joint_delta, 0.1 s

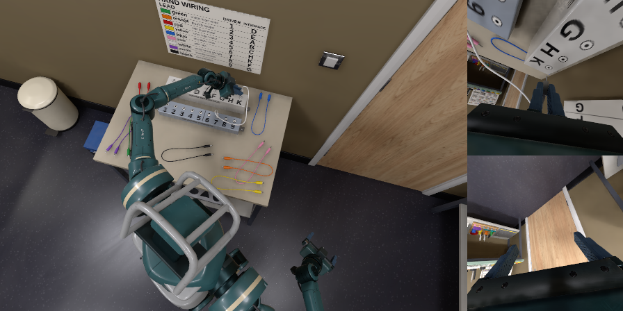R joints 80 88 -109 136 -160 49 -103, 410 -329 99, 71 0 -71, 0 100 0, 110. L joints 81 60 -93 67 -61 40 138, 638 395 129, 60 -38 -71, 54 84 0, 10. Torso joints 390. Base. Camera 63 -134 1344, 26 24 -93, 74 -68 3

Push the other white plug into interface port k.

L492499502496505497492490 B500500500
